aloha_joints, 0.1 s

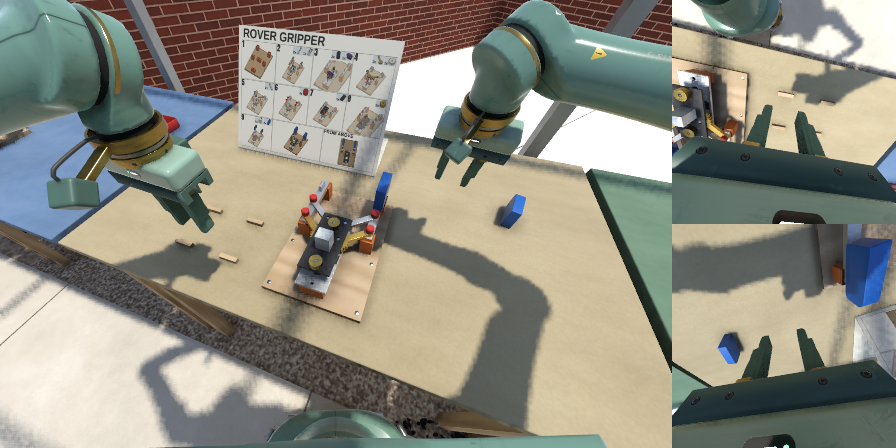R joints 111 47 -91 107 -132 113 50, 533 -229 132, 18 -9 -98, 46 89 1, 36. L joints 105 52 -77 124 145 -127 -84, 420 207 151, 0 0 -100, 38 93 0, 33. Torso joints 243. Base. Camera 183 -2 431, 62 -1 -78, -2 -100 0
[1.825, 0.900, -1.345, 2.157, 2.527, -2.213, -1.468, 0.30, 1.930, 0.812, -1.585, 1.869, -2.297, 1.971, 0.879, 0.33, 0.243, 0.000, 0.000, 0.000]

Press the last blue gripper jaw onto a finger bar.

[1.826, 0.899, -1.345, 2.156, 2.527, -2.214, -1.467, 0.30, 1.906, 0.925, -1.595, 1.838, -2.261, 1.952, 0.791, 0.33, 0.243, 0.000, 0.000, 0.000]
